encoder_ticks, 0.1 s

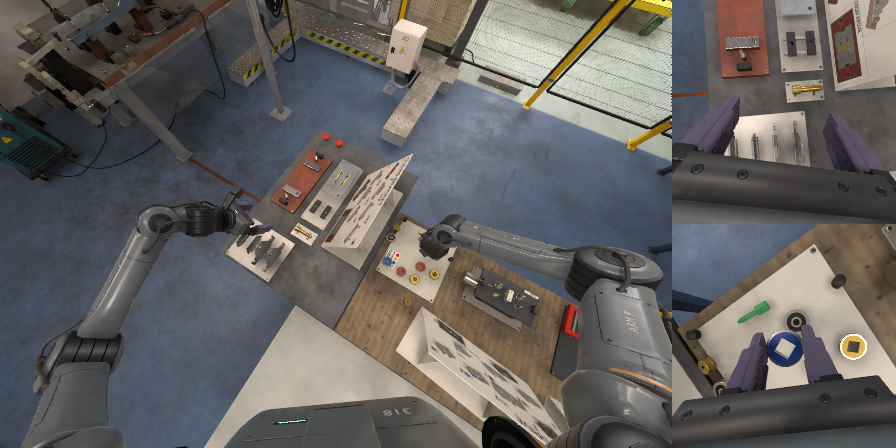R joints 55 51 -100 90 -54 -46 6, 421 -390 90, 21 -36 -91, -87 -49 0, 39. L joints 24 45 -27 99 -66 -25 -128, 525 229 250, 37 -41 -83, -77 -64 -3, 94. Torso joints 683. Camera 216 -4 932, 36 -3 -93, -8 -100 0
2673,2627,914,3076,1429,1523,2114,39,2316,2557,1736,3171,1302,1763,597,94,683

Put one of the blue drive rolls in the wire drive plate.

2677,2717,914,3142,1422,1530,2138,0,2317,2557,1736,3172,1300,1762,599,94,682
